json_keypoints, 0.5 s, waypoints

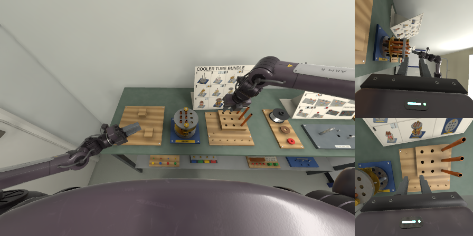R 522 -276 1054, 24 0 -97, -1 -100 0, 30. L 415 197 1051, 48 -88 0, 0 0 100, 28. Base. Head 0 56. Camera 126 0 1562, 56 0 -83, 0 -100 0
{"right": {"points": [493.3, -275.9, 1170.3, 521.9, -251.2, 1053.7, 521.3, -301.1, 1053.6]}, "left": {"points": [357.4, 301.8, 1050.7, 415.3, 196.8, 1074.9, 415.2, 196.6, 1027.0]}, "base": [0.0, 0.0, 0.000], "head": [-0.002, 0.978]}

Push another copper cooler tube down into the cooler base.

{"right": {"points": [486.7, -421.7, 1168.6, 516.2, -397.1, 1052.2, 515.6, -447.0, 1052.1]}, "left": {"points": [357.4, 301.1, 1050.8, 415.3, 196.0, 1075.0, 415.3, 195.9, 1027.1]}}
